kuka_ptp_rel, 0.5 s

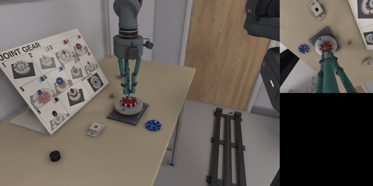R joints 43 -57 50 94 -10 42 -95, 570 -3 105, 0 1 -100, 99 14 0, 19. Torso joints 884. Base. Camera 299 591 464, 31 -81 -50, -93 -37 2

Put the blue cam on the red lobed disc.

PTP_REL {A1 0.22, A2 -0.16, A3 1.09, A4 0.10, A5 0.39, A6 -1.41, A7 -2.70}
GRIP(16.5)
